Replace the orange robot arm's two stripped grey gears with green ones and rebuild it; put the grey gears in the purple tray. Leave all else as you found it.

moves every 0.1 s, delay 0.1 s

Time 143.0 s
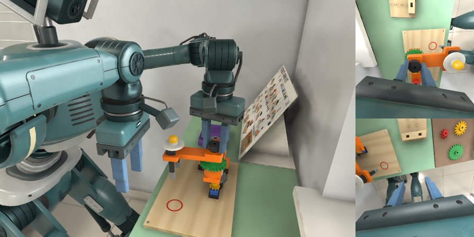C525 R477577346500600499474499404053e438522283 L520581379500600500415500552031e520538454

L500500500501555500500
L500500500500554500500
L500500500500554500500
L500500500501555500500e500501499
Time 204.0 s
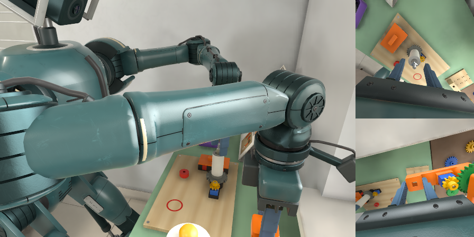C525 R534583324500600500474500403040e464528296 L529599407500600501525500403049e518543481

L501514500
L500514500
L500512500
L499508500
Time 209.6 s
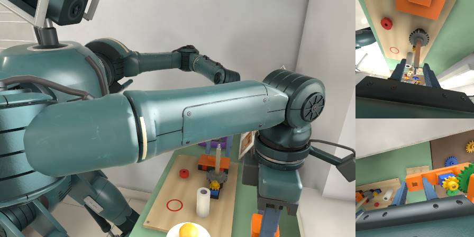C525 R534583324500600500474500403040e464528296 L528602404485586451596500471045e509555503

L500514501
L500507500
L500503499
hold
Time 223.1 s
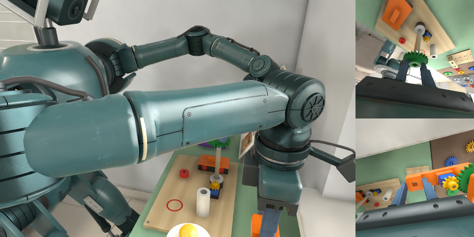C525 R534583324500600500474500403040e464528296 L527589406448584486527501404030e517534478

L500505501
L501506501
L501506501
L500506501
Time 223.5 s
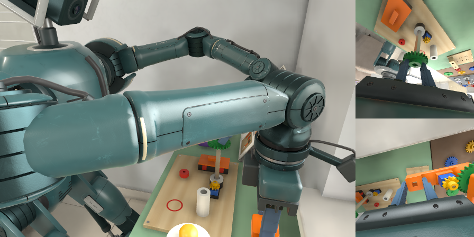C525 R534583324500600500474500403040e464528296 L527591407448584486526500403030e518535478

L499506501
L499505501
L500505500
L500505499
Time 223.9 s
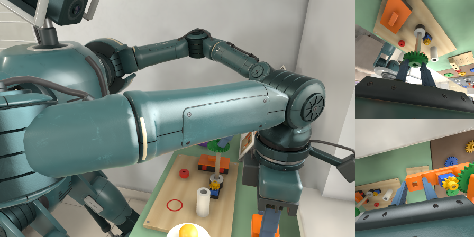C525 R534583324500600500474500403040e464528296 L527593407448584486526500403030e518536479

L500505499
L499506499
L499504500
hold
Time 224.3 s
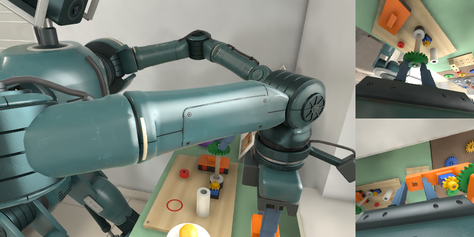C525 R534583324500600500474500403040e464528296 L528596407448584486526500403030e518537478

L499500500
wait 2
L499512501
L499525501
L499536501e503516497
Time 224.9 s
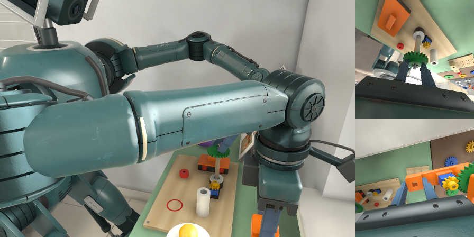C525 R534583324500600500474500403040e464528296 L528598407448584486526500403030e518538478

L500540501e503516495
L500538501e503517494
L499531501e501515498
L499517501e501508498
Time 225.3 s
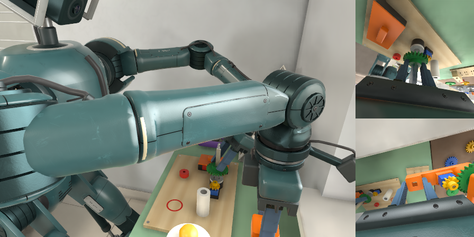C525 R534583324500600500474500403040e464528296 L528615407447584486526500403030e519545476

L499506501
hold
hold
hold
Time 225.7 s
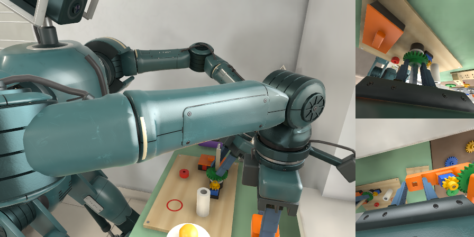C525 R534583324500600500474500403040e464528296 L528617407448584486526500403030e520547476

hold
L499503500
L499505500
L499506500
L499506500
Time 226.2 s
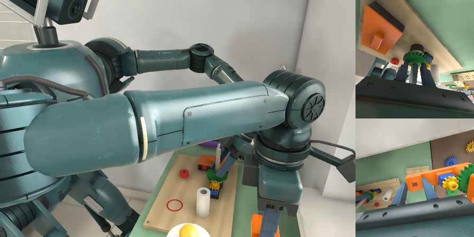C525 R534583324500600500474500403040e464528296 L528619407448584486526500403030e520548476

L500506500
L500505500
hold
hold
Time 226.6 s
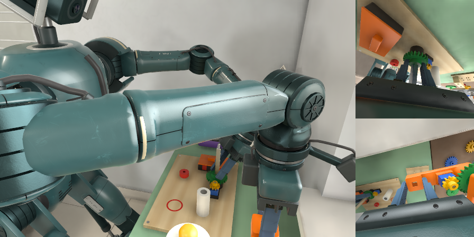C525 R534583324500600500474500403040e464528296 L528620407447584486526500403030e520549475

L500500500
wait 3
L500500500500500500515
L500500500500500500510
hold
hold
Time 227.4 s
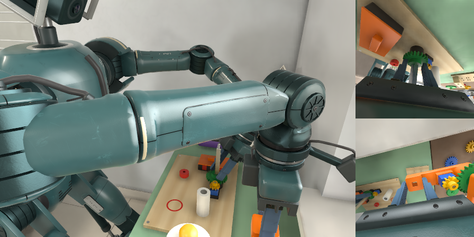C525 R534583324500600500474500403040e464528296 L528620407447584486526500403041e520549475

hold
L500490500
L500477499
L499461499
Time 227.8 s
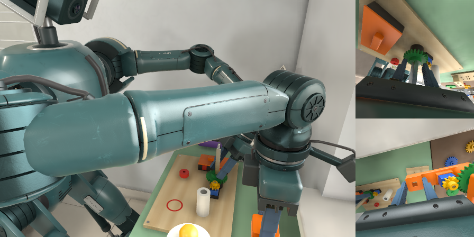C525 R534583324500600500474500403040e464528296 L528618407447584486526500403040e520548475

L498450499500499499500e497474506
L497443499500500498500e495468506
L496441497501500497510e494468503
L495448490502500494500e494470497
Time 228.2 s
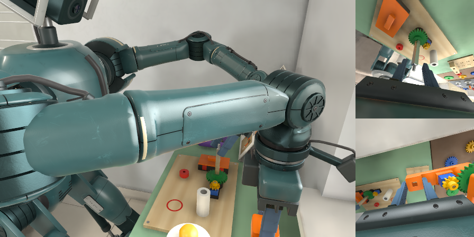C525 R534583324500600500474500403040e464528296 L527599406449585486526500403040e518538478

L493459483503500490500e495471490
L490482476504501486500e496475483
L487506470505501483500
L485527467505500481500
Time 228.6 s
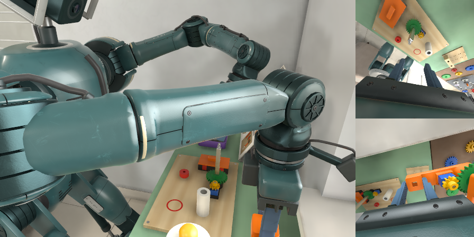C525 R533583324500600500474500403040e464528296 L523583398465593491525500403050e516526474

L485537467505500480500
L486541469504500482500
L489541472503500484500
L493535481502500489500e498501467
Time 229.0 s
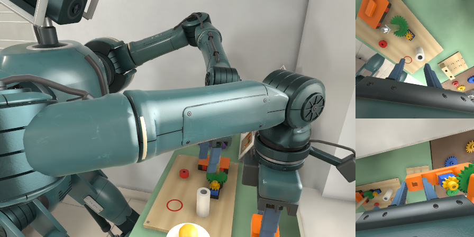C525 R533583324500600500474500403040e464528296 L518596385489599497525500403050e516522459

L496526490501501494500
L499516496500500497500
L499510498500500499500
hold
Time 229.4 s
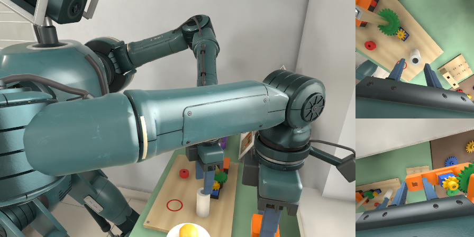C525 R534583324500600500474500403040e464528296 L515608380500600500525500403050e516524449

L500501500
L500500500
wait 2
L501506500
L502513500501500500500
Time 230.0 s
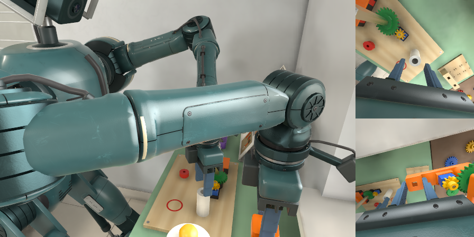C525 R534583324500600500474500403040e464528296 L515609379500600500525500403050e516524449

L501516500
L500516500
L500515500
L500513500
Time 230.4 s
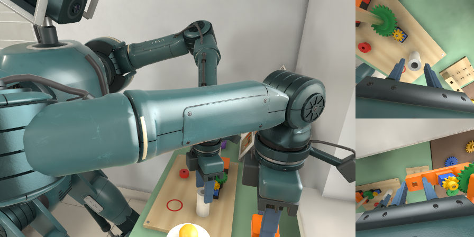C525 R534583324500600500474500403040e464528296 L516616379500600501525501403050e516528447

L500507500
hold
hold
L500500500500500500474
hold
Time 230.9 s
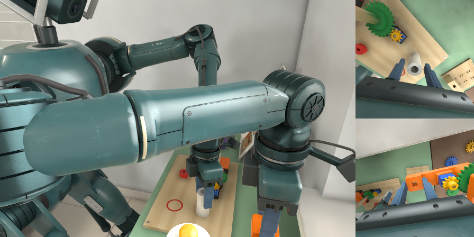C525 R534583324500600500474500403040e464528296 L516619379500600501525501403050e517530446

hold
hold
hold
hold
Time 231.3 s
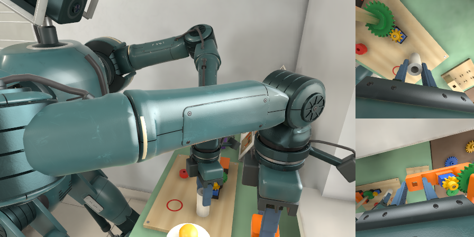C525 R534583324500600500474500403040e464528296 L516619379500600501525501403032e517530446

hold
L500500500500500500490
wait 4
L500486501
L500471502e495480507
L502457506e494475514
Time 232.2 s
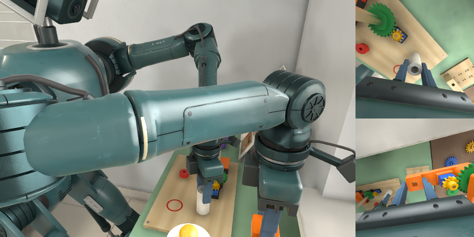C525 R534583324500600500474500403040e464528296 L516615380500600501525500403032e517529447

L504450511500500500500e493474521
R500499500 L509448518
L512451525
L516458534
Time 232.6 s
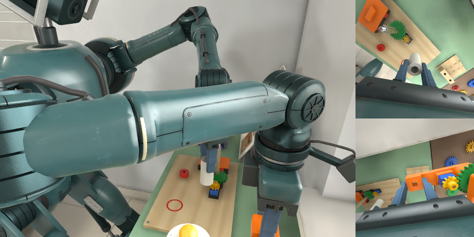C525 R534583324500600500474500403040e464528296 L519594386500600500525500403032e514518455

L518465539
L518471540e491490538
L517476535
L512489524
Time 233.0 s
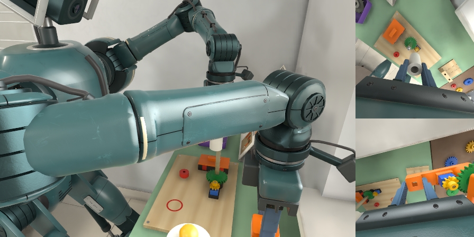C525 R534583324500600500474500403040e464528296 L526580402500600500525500403032e511513473

L507503512
L503507505
L501504502
hold
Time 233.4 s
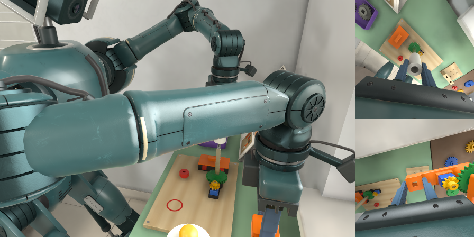C525 R534583324500600500474500403040e464528296 L529580407500600500525500403032e510513478

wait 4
L499501500
L499503500
L499505501
L499504501
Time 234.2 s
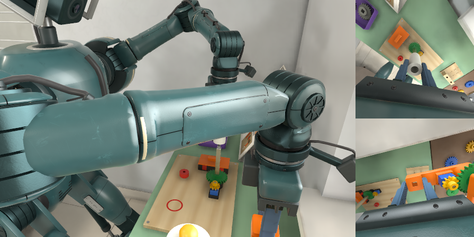C525 R534583324500600500474500403040e464528296 L529580407500600500525500403032e510514479

L499504500
L499504500
L499505500
L500505501
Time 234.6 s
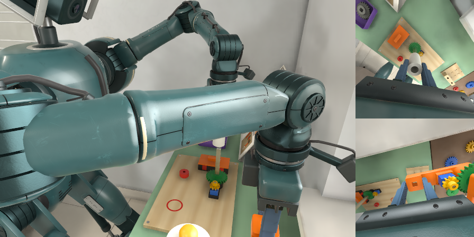C525 R534583324500600500474500403040e464528296 L528583407500600500525500403032e510515479

L500505501
L500505500
L500505500
L500506500
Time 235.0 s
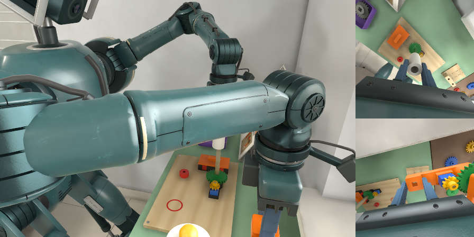C525 R534583324500600500474500403040e464528296 L528585407500600500525500403032e511515479

L500506500
L500506500
L500504500
hold
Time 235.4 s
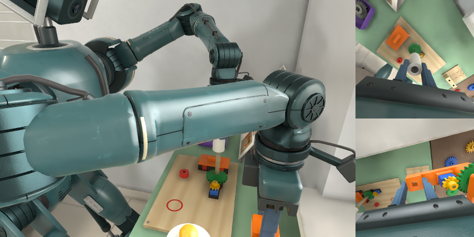C525 R534583324500600500474500403040e464528296 L529587407501600500525500403032e511517479

hold
hold
L499511500
L499523499e504506496
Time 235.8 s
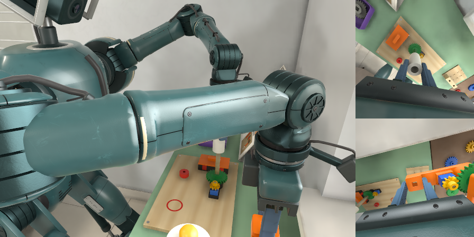C525 R534583324500600500474500403040e464528296 L529588407500600500525500403032e512517478

L500533499e506510494
L500536498
L499531499
L499522500
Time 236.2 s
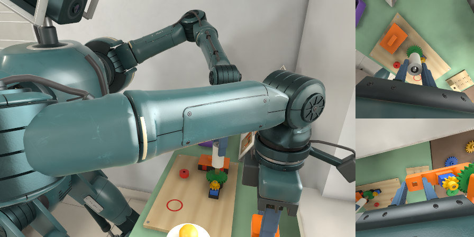C525 R534583324500600500474500403040e464528296 L529600407500600501525501403032e514521476

L499514500
L499509500
L499505500
hold
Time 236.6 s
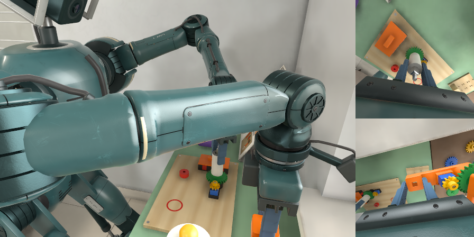C525 R534583324500600500474500403040e464528296 L529608407500600500525500403032e516525476

hold
L500500500
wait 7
L500500500500500500514
L500500500500500500512
hold
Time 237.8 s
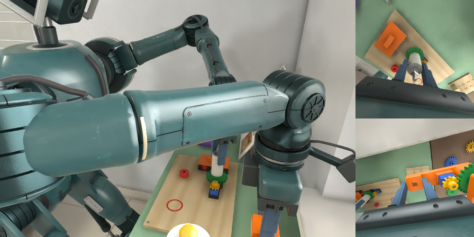C525 R534583324500600500474500403040e464528296 L529608407500600500525500403039e516525476

hold
R500499503 L500497500
R500498514 L499486500
R499497528 L498472501
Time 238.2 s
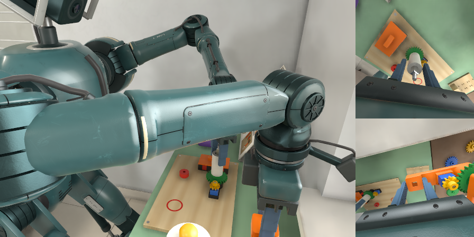C525 R534583325500600500474500404040e464528296 L529607407500600500525500403044e516525476

R498496544 L495460508
R497495555 L493454518500500500505e485479523
R495494559 L489459532e480482535
R494493560 L486470543e477491546
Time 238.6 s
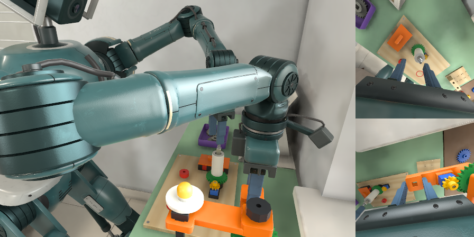C525 R533582345500600500474500404040e469526302 L526589412501600500525500403049e511518482

R495493560 L483485549500500500497e476501550
R498493559 L481498551
R498493559 L482507551
R497494559e514493539 L484512550
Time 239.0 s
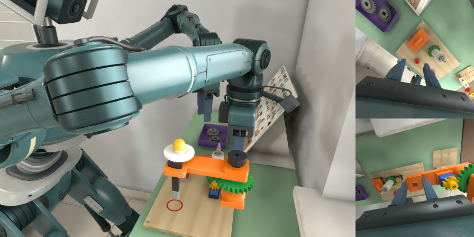C525 R531579370500600500474500404040e477522315 L519584433501600500525499403046e501518503

R498496557e512494541 L486518548
R499499556e512499543 L488522541
R497506553e510502541 L493522525
R496513547 L497518511e495517509
